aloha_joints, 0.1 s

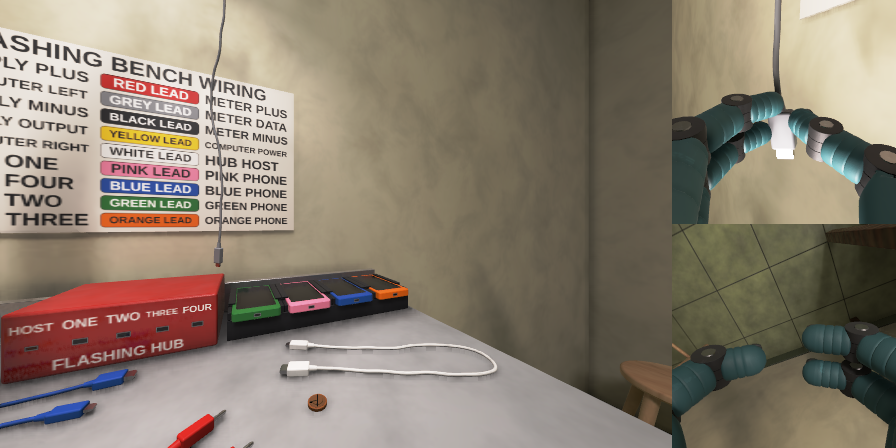R joints 99 129 -73 108 112 -91 -81, 328 -538 182, 0 0 -100, 9 100 0, 20, tips 0 -19 129, 12 18 130, -12 18 130. L joints 147 59 -48 57 -87 80 96, 594 134 674, 74 -56 -36, 60 80 0, 6, tips 0 12 145, 12 -9 145, -12 -15 147. Torso joints 405. Base. Head -8 0. Camera 188 -12 186, 99 -14 0, -14 -99 0
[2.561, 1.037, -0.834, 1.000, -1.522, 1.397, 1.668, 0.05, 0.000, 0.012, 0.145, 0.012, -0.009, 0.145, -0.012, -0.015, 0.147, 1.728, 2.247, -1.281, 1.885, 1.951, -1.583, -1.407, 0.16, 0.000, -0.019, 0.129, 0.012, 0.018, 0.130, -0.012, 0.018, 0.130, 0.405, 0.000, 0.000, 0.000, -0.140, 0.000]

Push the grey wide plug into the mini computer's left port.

[2.560, 1.057, -0.816, 0.914, -1.488, 1.432, 1.563, 0.00, 0.000, -0.003, 0.137, 0.012, 0.000, 0.141, -0.012, 0.000, 0.141, 1.728, 2.247, -1.281, 1.886, 1.951, -1.583, -1.406, 0.16, 0.000, -0.019, 0.129, 0.012, 0.018, 0.130, -0.012, 0.018, 0.130, 0.405, 0.000, 0.000, 0.000, -0.139, 0.000]
